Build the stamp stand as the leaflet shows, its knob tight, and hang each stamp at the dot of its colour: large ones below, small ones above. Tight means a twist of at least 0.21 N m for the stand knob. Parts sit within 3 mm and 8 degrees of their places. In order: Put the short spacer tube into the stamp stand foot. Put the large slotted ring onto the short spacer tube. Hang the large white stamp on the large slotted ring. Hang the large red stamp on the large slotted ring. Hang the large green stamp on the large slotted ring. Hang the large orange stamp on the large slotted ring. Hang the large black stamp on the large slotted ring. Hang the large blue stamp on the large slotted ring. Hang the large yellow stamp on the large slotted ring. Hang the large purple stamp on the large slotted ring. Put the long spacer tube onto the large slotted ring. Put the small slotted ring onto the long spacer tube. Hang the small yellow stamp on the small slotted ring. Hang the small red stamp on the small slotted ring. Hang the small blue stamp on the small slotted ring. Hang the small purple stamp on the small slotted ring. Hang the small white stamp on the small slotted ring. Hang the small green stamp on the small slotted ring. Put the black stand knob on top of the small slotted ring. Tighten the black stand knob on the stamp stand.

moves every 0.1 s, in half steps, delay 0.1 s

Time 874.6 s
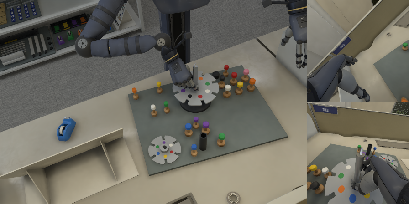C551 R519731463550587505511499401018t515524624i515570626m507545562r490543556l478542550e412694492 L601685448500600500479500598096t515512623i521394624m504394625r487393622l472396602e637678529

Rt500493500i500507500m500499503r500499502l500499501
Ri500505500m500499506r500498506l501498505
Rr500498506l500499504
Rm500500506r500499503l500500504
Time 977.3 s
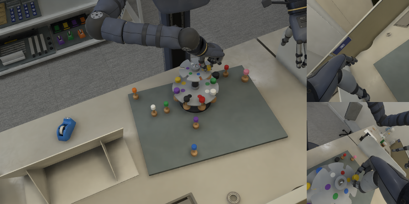C551 R532704460501600499583499556007t515531624i516560625m507545563r490543555l478542551e438652466 L601685448500600500479500598096t515512623i521394624m504394625r487393622l472396602e637677529

Rt503516495
hold
hold
Rt501508498i501493498
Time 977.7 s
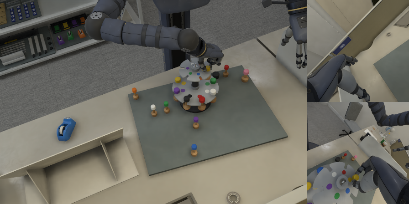C551 R531705460501600499583499556007t515531624i516560625m507545563r490543555l478542551e437652466 L601685448500600500479500598096t515512623i521394624m504394625r487393622l472396602e637677529

Rt499500500i500499500
Rt500498500i500501500
Rt500497500i500502500
Rt500497500i500503500
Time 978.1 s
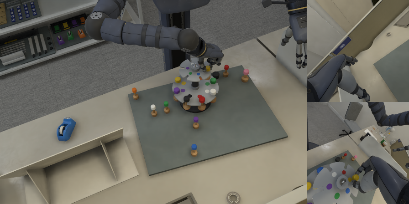C551 R531705460501600499583499556009t515529624i515562626m507545563r490543555l478542551e437652466 L601685448500600500479500598096t515512623i521394624m504394625r487393622l472396602e637677529

Rt500494500i499508500m500500502r500499502l500499501
Rt500496500m500498506r500496503l500500503
Rt500498500i500504500m500499504r500499505l500499503
Rm500499506r500499504l501498506
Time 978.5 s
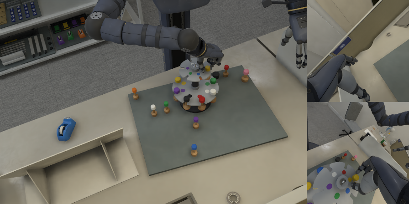C551 R531705460501600499583499556018t515524624i515569626m507544567r490541558l478542553e437652466 L601685448500600500479500598096t515512623i521394624m504394625r487393622l472396602e637677529

Rm500500505r500500507
R500488500m500500505r500499505l500500503
R500468502r500499503l500500502
R509458515500506500500m499500502r500500501e502472500
